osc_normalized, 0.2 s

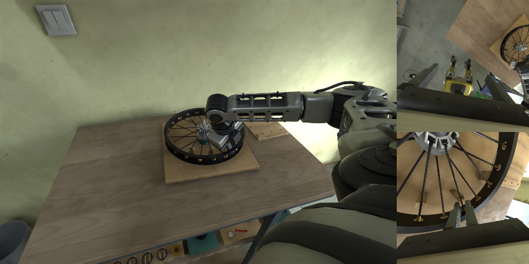R 380 -432 79, 0 -42 -91, 7 -91 42, 12. L 400 48 510, 0 0 -100, 0 -100 0, 110. Base. Head -39 39. Camera 106 -54 509, 60 -49 -63, -63 -77 0

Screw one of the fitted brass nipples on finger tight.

[0.000, 0.009, 0.006, -0.138, -0.032, -0.027, 0.99, 0.000, 0.000, 0.000, 0.000, 0.000, 0.000, -1.00, 0.000, 0.000, 0.000, 0.000, 0.000]
